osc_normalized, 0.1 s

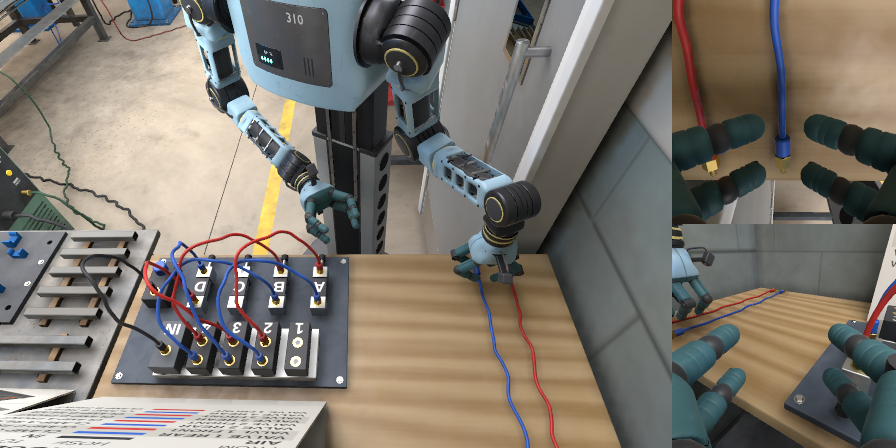R 227 170 939, 46 89 -3, 89 -46 0, 61, tips 19 -38 131, 19 39 131, -19 38 131, -19 -38 131. L 153 473 878, 0 0 -100, 50 -86 0, 22, tips 19 19 109, 19 -19 109, -19 -20 109, -19 19 109. Base. Camera 670 483 1591, -52 -38 -77, -53 84 -6

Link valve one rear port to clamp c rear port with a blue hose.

[0.000, 0.000, 0.000, 0.000, 0.000, 0.000, -0.09, 0.000, 0.000, 0.000, 0.000, 0.000, 0.000, 0.000, 0.000, 0.000, 0.000, 0.000, 0.000, -0.009, -0.004, -0.028, 0.000, 0.000, 0.000, 0.61, 0.000, 0.000, 0.000, 0.000, 0.000, 0.000, 0.000, 0.000, 0.000, 0.000, 0.000, 0.000, 0.000, 0.000, 0.000]
